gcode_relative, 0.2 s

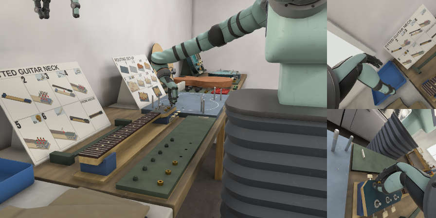R 440 -366 68, 0 0 -100, -74 67 0, 5, tips 14 30 104, 20 46 105, 5 49 104. L 500 254 390, 0 0 -100, -100 0 0, 70, tips 12 2 105, 18 -80 105, 3 -81 105. Base. Camera 77 774 329, 32 -92 -24, -94 -33 0

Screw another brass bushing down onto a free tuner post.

T1 G91 G1 X0.5 Y0.0 Z-3.6 A0.0 B0.0 C0.0 S0.0
